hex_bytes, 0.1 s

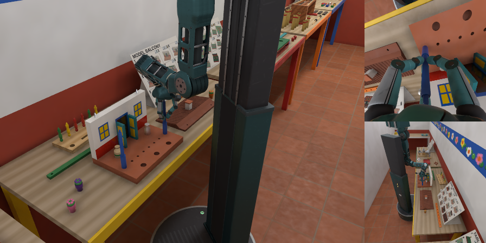R -74 652 1102, -1 100 0, -98 -1 -17, 8, tips 0 -12 152, 11 6 152, -11 6 153. Base. Camera 774, 0 53 85, 100 0 0

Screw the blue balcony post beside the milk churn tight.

800800800800800800E9C8007E98038168128047E9812805800800800
